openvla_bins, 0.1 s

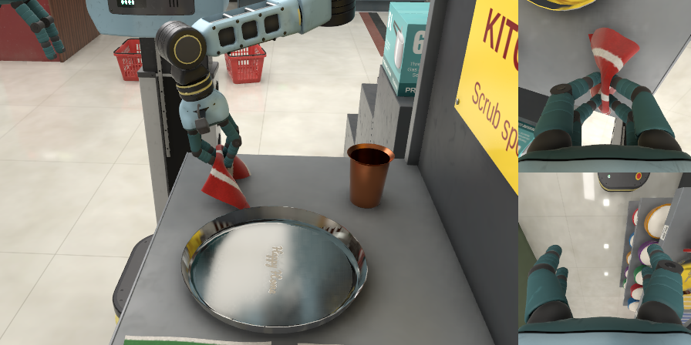R -421 -218 878, 0 87 50, 100 3 -5, 112, tips 19 -66 131, 19 66 131, -19 66 131, -19 -66 131. L -70 -28 920, 25 79 56, -96 26 6, 0, tips 19 4 131, 19 -11 131, -19 -9 132, -19 7 132. Camera 507, 0 -87 -50

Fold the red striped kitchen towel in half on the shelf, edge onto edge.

128 128 128 128 128 128 255 128 128 128 128 128 128 128 128 128 128 128 128 128 128 128 128 128 128 0 128 128 128 128 128 128 128 128 128 128 128 128
